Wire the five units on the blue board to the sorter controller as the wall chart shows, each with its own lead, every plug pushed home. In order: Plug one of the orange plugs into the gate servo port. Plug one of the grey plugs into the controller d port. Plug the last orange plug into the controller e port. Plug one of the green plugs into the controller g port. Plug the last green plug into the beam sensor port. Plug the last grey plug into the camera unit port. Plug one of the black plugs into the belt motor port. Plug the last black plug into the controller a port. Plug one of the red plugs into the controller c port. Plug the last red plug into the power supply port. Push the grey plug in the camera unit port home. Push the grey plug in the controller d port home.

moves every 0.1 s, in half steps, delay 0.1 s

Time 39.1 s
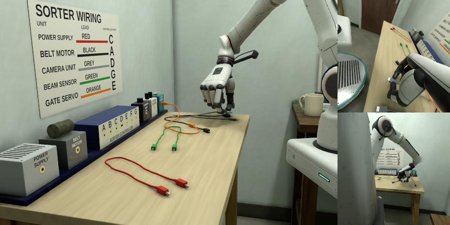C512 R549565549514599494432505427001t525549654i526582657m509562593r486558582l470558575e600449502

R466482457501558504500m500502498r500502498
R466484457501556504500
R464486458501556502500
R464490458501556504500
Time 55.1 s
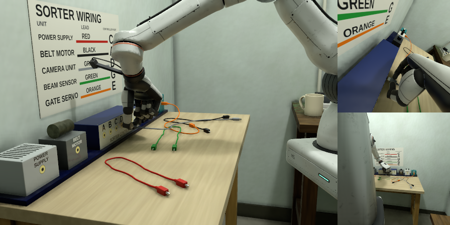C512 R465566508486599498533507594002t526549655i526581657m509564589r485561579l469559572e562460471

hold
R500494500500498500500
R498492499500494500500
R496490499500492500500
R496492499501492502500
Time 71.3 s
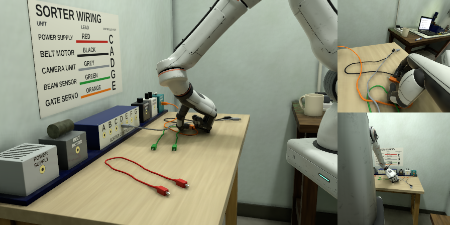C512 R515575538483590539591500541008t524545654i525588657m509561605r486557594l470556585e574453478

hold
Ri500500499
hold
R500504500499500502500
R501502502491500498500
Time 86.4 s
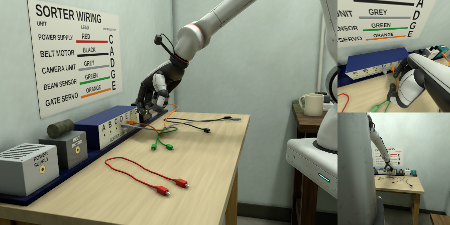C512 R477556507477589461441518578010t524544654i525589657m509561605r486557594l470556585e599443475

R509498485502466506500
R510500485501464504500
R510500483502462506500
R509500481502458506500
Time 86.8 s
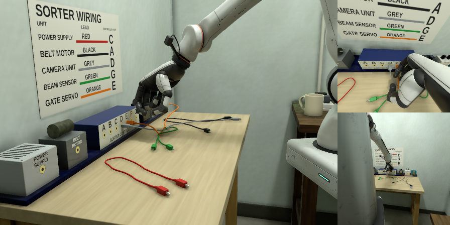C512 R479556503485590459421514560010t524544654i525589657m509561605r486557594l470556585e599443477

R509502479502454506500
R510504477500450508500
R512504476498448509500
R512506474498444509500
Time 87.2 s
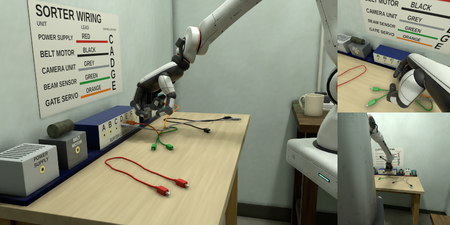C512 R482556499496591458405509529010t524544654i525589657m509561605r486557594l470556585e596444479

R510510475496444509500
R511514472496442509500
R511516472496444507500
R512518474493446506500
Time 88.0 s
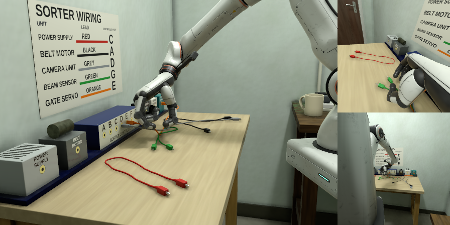C512 R488563489518591462413497451010t524544654i525589657m509561605r486557594l470556585e578453490

R506518492496488501500
R505510495
hold
R502498499500500500500
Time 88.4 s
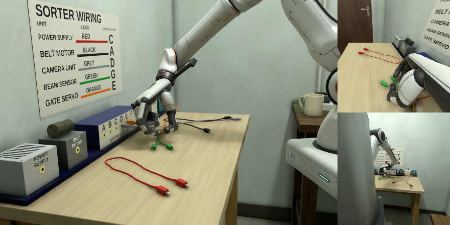C512 R489567487521590463419495441010t524544654i525589657m509561605r486557594l470556585e574456492

R502498499
hold
R505500495
R514500490
R521504484500502500500
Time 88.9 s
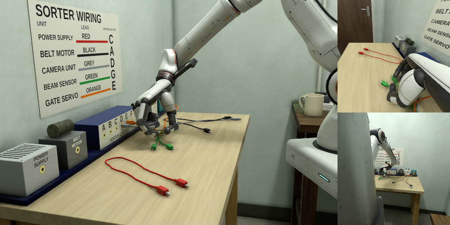C512 R489568486521590463419495441010t524544654i525589657m509561605r486557594l470556585e574456492

R526512481500506500500
R524520481
R515524488500502500500
R509526494
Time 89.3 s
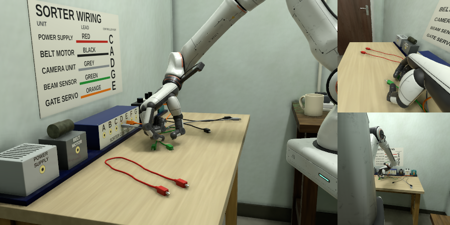C512 R494571483520590462418495444010t524544654i525589657m509561605r486557594l470556585e577454490

R505522497
R504514499
R502508499
R502504499
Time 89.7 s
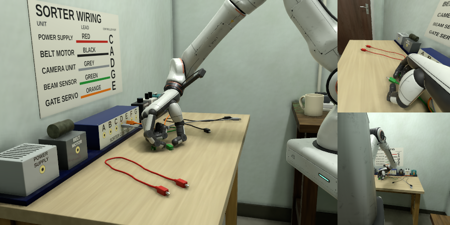C512 R495575482520590462418495444010t524544654i525589657m509561605r486557594l470556585e575455491

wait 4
R502500499
hold
hold
hold
Rt501501501
hold
R502502499
hold
hold
R502504499t499504500i500495500
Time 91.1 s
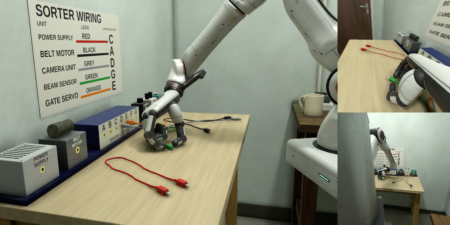C512 R495576482520590462418495444009t525545655i525590657m509561605r486557594l470556585e575455491

hold
Ri500494500
Rt499502500i501494499
R501504498t499502500i501494499
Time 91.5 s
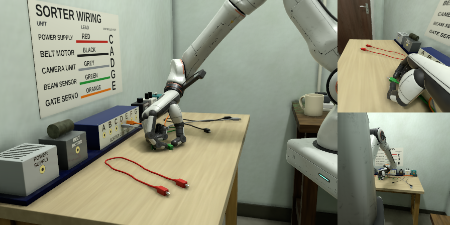C512 R495576482520590462417495444003t525548654i525584657m509561605r486557594l470556585e575455491

Rt499502500i501494499
Rt499501499i500497498
Rt500509496i501491494m500500497r500501497l501500497
Rt501516493i503485491m500500495r500500496l501501496
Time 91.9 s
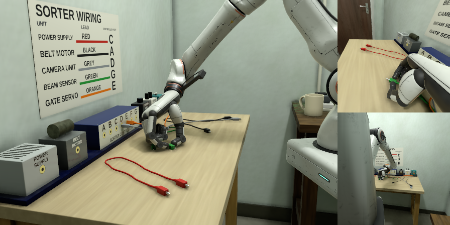C512 R495576482521590462417495444000t525549654i526580656m509561605r486557594l470556585e575455491

R502500499t502518492i504483490r500500496
R502486499t502519492i504482491m500500495r500500496l501501496
R508470498500502500500i504482490m500500496r500500496
R522448498500504500500t502515493i503485492m500500496r500500496l501501497
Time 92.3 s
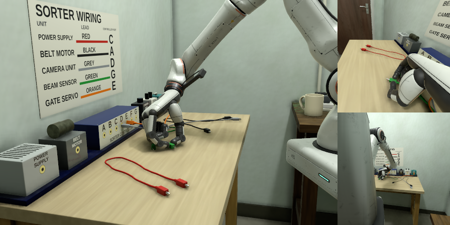C512 R495575482520590462417495444000t525551654i526580656m509562598r486557588l470557579e575455491

R537434500500510500500t501511495i502489494m500500496r499501496l500501497
R544432509502530501500t501510496i502490495m500500496r499501496l500501497
R543438520504548501500t502512495i503488494m500500496r500501496l500501497
R538448525509552502500t502514493i503486492m500501496r500501497l500501497
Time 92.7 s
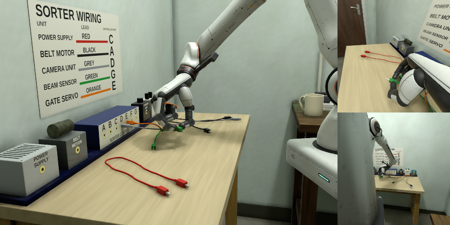C512 R502561483513591460409495459000t524551654i526580657m509562593r486558583l470558575e590447485

R529460525513552503500t503516493i503484491r500502497
R522468527516552500500t503518491i502482489m500502498l500501498
R518474528518552499500i502481489r499502499
R514480527520550497500t503519491i500480488r499502499
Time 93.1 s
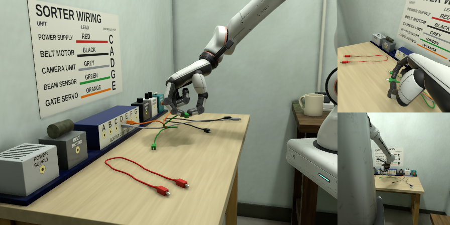C512 R507553490497594467400496498000t525552654i531579657m509563589r486560580l469560572e613440471

R509486525517544495500i500480488
R502490522514536496500
R499492521512530497500
R501494518510528497500
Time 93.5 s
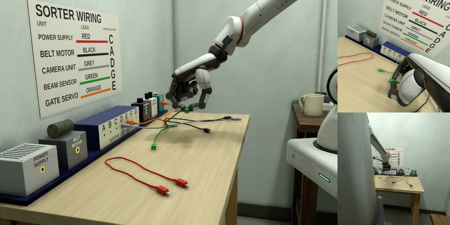C512 R509551496490597479404497529000t524551654i527579657m509564589r486561579l469560572e627441463

R498494517508526498500
R496494516506524498500
R496496518505524497500
R496498518505524497500
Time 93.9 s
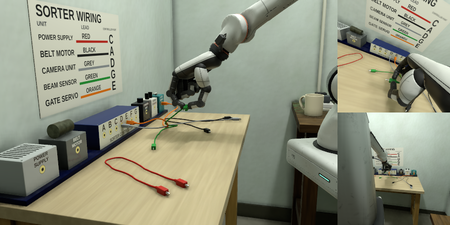C512 R508550500488598485412497548000t524551654i527579657m509564589r486561579l469560572e631441462

R495498520504526499500
R495500520502528499500t505520490
R496500524499528498500
R493500527498532501500
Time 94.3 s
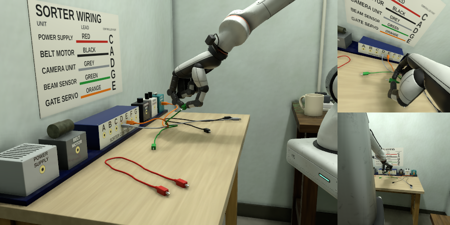C512 R508550504486598489424497565000t524551654i527579657m509564589r486561579l469560572e631441463

R492502531497538503500
R490506534496542507500
R487508537494544510500
R483508538495546512500
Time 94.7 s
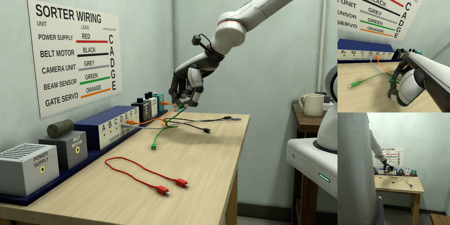C512 R505551511479597490446497584000t524551654i527579657m509564589r486561579l469560572e628441465

R481510538495546514500
R477514539496548516500
R473520540496548516500
R463526541498552515500
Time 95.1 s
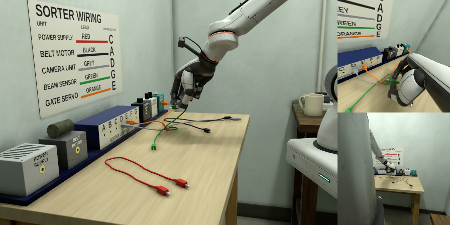C512 R500553520465594495479498598000t524551654i527579657m509564589r486561579l469560572e619440468

R453530541502554514500
R442534540503550512500
R436538538502546508500
R442536530503534503500
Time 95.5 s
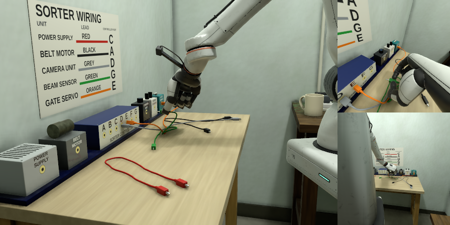C512 R489559530457590509518498598000t524551654i527579657m509564589r486561579l469560572e600442472

R451528519502520501500
R466518513502510501500
R481510507
R492504502501500502500t506519490i503481488
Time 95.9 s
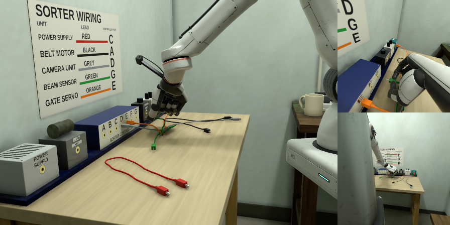C512 R479565535458589516531498595000t524551654i527579657m509564589r486561579l469560572e582448475

Rt506515493i502485491m500501499r500501499
Rt505511495i502489494m500501498r500501498l500500499
Rt503510496i502491495m500500499r500501499
hold
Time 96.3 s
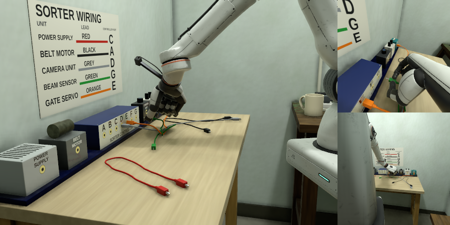C512 R478565535457589516531498595000t527551654i527579657m509565587r486562578l468560571e581449475

Rt502510496m500500501l501500501
hold
hold
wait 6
R490496503499496496500
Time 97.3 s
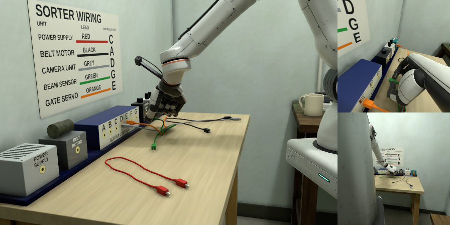C512 R478565535457589516531498595000t527550654i526579657m509565588r486562579l469560572e581449475

R481494505498490494500
R477494506498490494500
R479496506498494494500t501511495i501490495m500499501r500499500
R483496505499496496500t501510496i501491496
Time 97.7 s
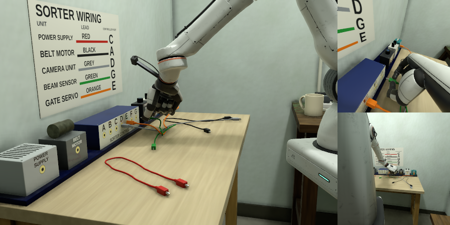C512 R475565535460591513526498597000t527550655i526579657m509565588r486562579l469560572e579450476

R488498503
R491498505
R491498505i502491495
R494498502
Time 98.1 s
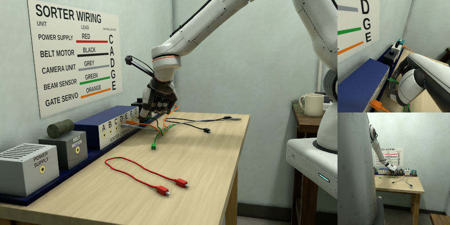C512 R472565536461591512524497597000t527550655i526579657m509564589r486561579l469560572e576451477

hold
Rt502512495i502489494
Rt502514494i502487493
R500498500t503517492i503484491
R498498501501502502500t503519491i504483490
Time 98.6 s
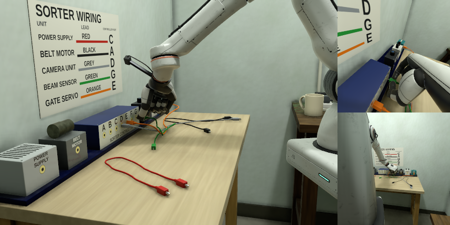C512 R471565537461591512524498597000t526551654i526579657m509564589r486561579l469560572e576452477

R494498502t503521490i504481489
R492498502500504500500
R490498503500504500500
R490500501500504500500t504521489
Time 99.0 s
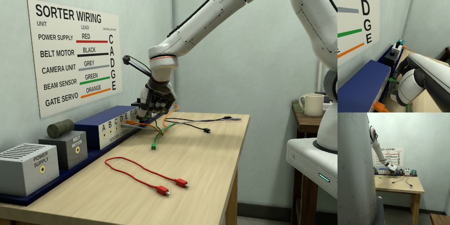C512 R470565537461591513527498596000t526551655i526579657m509564589r486561579l469560572e575452477

R492500500500506500500
R490498501500506500500
R488498501500508500500
R488500501500508500500
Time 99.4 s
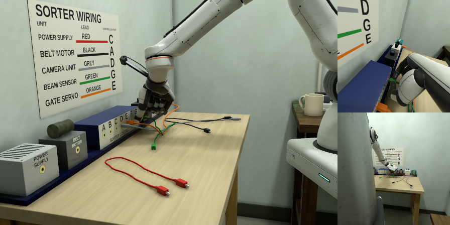C512 R469565537462591515531498595000t525551654i526579657m509564589r486561579l469560572e573453477

R486500502500506500500
R486500502500506500500
R488500501500506500500
R490500501500508500500
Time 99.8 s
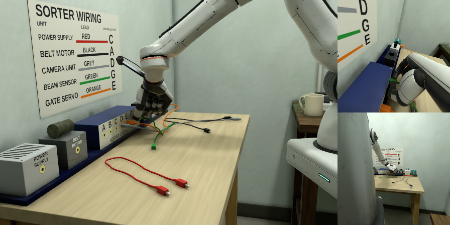C512 R468565537462591517537498593000t525551654i526580657m509564589r486561579l469560572e570455477

R488500501500508500500
R488500501500502500500
R490498503500494500500t503520490i504480487
R495498503500486500500
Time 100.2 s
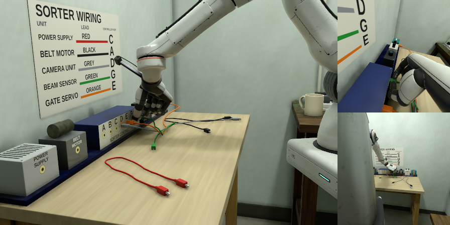C512 R468565537463591519540498591000t524551654i526580657m509564589r486561579l469560572e569456477

R499498502500480500500
R500498500500484500500
hold
hold
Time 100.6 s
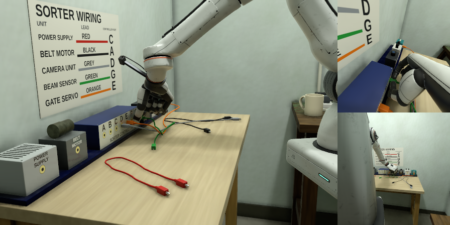C512 R468565537461591514531498595000t525551654i528579657m509564589r486561579l469560572e572454477

Rt502515493i501484491
R499498498t501505498i500494498
R502498499t501500500i501500500
Rt500499500i501501500
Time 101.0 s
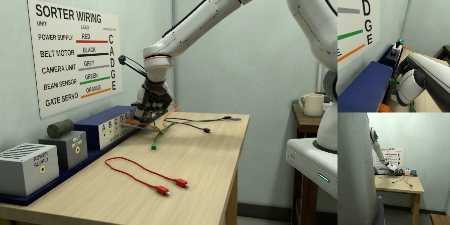C512 R468565537461591514531498595000t524551654i526580657m509564589r486561579l469560572e572454477

Rt500498500i501502500
R502496499t500498499i501502499
R504484499t500494500i500507499m500499502r500499502l500499502
R509470495500498500500t500494500i498508499m500499508l501496504
R519464485500488500500t500497501i498505500m500497510r500497509l500498506
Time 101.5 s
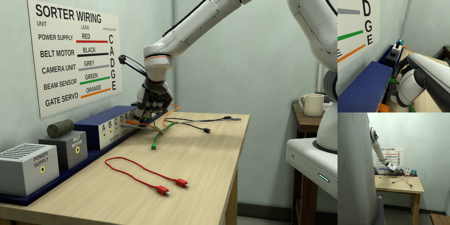C512 R468564537461591514530498595005t524547654i528584657m509563590r486561579l469559572e573453477

R528466474498476501500m500499510r500498506l502497505
R529472468492462502500t500501500i499500500m500500507r500496506l501499507
R524482467486454502500m500501505r500498505l501499506
R518488468482452501500l500501504
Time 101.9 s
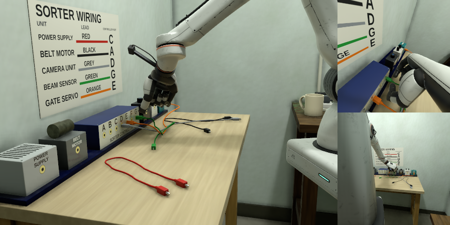C512 R473557532459591505513500599010t524544655i525589657m509561602r486557588l470555580e585447475

R515488471482454501500l501500502
R510490477484462500500r500501502
R507492480485468500500m500500501r500501502
R503494481487470499500
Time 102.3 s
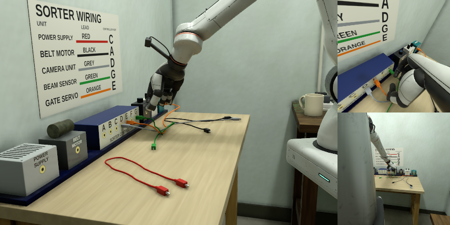C512 R476555524462590481480512597010t524544654i525590657m509562605r486556592l470555584e596443475

R503494481489470499500
R503496481491468496500
R504498476491466498500
R503500472494464500500
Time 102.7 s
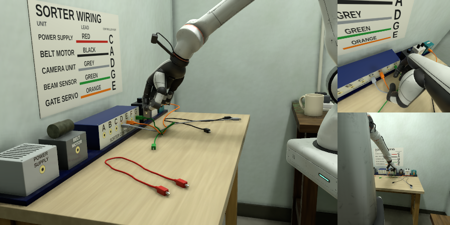C512 R477555518470589466459521589010t524544654i525590657m509562605r486557593l470555584e598443477

R504500470496462499500
R504500468499460502500
R503502466502458506500
R505504464505458509500
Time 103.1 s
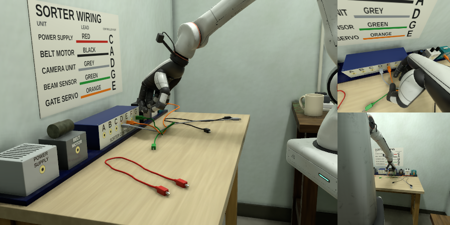C512 R479555511482588457436523573010t524544654i525590657m509562605r486557593l470555584e597443478

R505506464507458511500
R505510464506458513500
R505512465504460514500
R506514467504460515500
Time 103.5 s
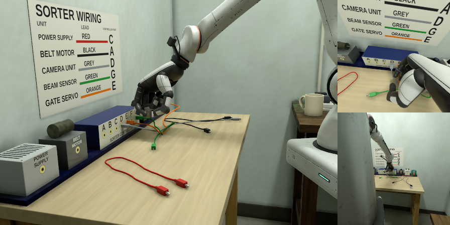C512 R480557503490590457414514549010t524544654i525590657m509562605r486557593l470555584e597444479

R506516467502460516500
R504522468499460513500
R500526469499462511500
R500528475498466507500
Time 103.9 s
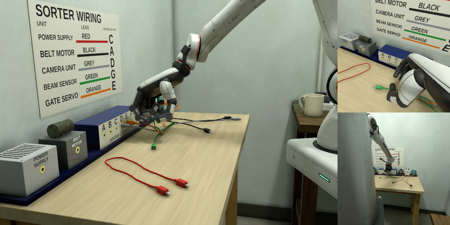C512 R481561496494590458402503520010t524544654i525590657m509562605r486557593l470555584e593445481

R501528479497474503500
R501522487496486501500
R500514494
R501506498
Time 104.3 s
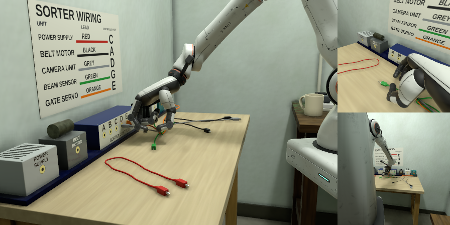C512 R482567491500590457400501501010t524544654i525590657m509562605r486557593l470555584e587448485

R501500498501500502500
hold
R502498499500500500500
hold
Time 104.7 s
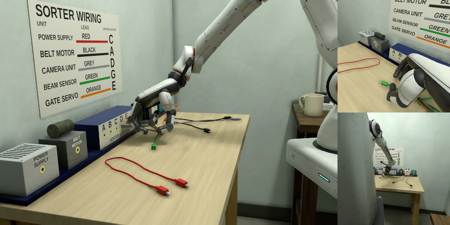C512 R482568491500590456400500500010t524544654i525590657m509562605r486557593l470555584e586448485

hold
R502502485
R502508470500502500500
R504520468
R505528474
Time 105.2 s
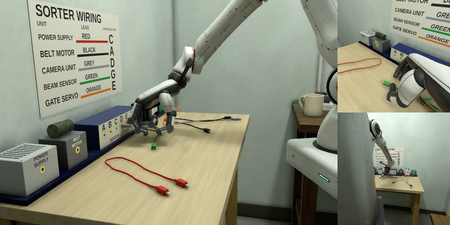C512 R482569488500590456400500501010t524544654i525590657m509562605r486557593l470555584e586448484

R504532482
R502526491
R503520497
R502512499
